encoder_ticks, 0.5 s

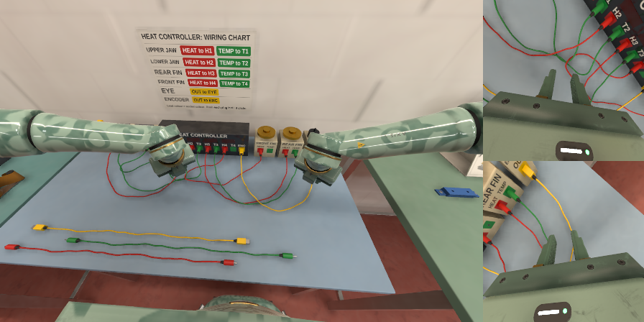R joints 110 36 -122 117 -142 91 -83, 477 -210 110, 35 -25 -90, -61 -79 -1, 30. L joints 102 45 -112 118 -148 96 -94, 480 240 111, 35 23 -91, 59 -81 2, 30. Torso joints 350. Base. Camera 141 4 536, 68 4 -73, 6 -100 0
3297,2454,658,3378,436,3079,1109,30,3207,2563,770,3391,359,3143,980,30,350,0,0,2048

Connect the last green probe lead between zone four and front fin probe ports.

3260,2365,688,3467,427,3249,1385,30,3231,2782,704,3530,282,3220,1078,30,350,0,0,2048
